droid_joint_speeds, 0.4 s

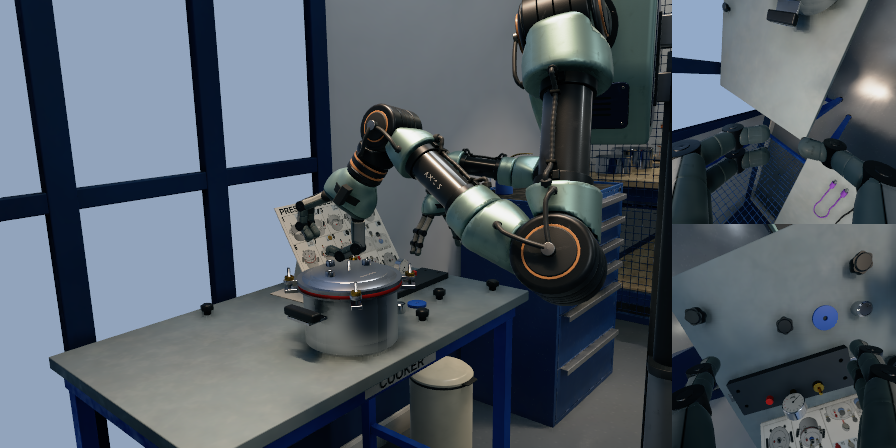R joints 12 29 84 28 -97 -61, 475 -423 152, -1 0 -100, 54 84 0, 126, tips 0 -75 145, 12 74 147, -12 74 147. L joints -12 28 141 19 -90 21, 437 282 319, 58 0 -81, -81 0 -58, 25, tips 0 22 130, 12 -20 131, -12 -20 130. Torso joints 943. Base. Camera -56 1112 556, 47 -86 -20, -88 -48 -4

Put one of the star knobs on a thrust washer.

[0.00, -0.12, -0.24, -0.13, 0.22, -0.09, 0.18, 0.000, 0.037, 0.001, 0.000, -0.038, 0.002, 0.000, -0.041, 0.001, -0.01, 0.01, 0.00, 0.00, 0.00, 0.01, 0.80, 0.000, 0.000, 0.000, 0.000, 0.000, 0.000, 0.000, 0.000, 0.000, 0.000, 0.000, 0.000, 0.000]
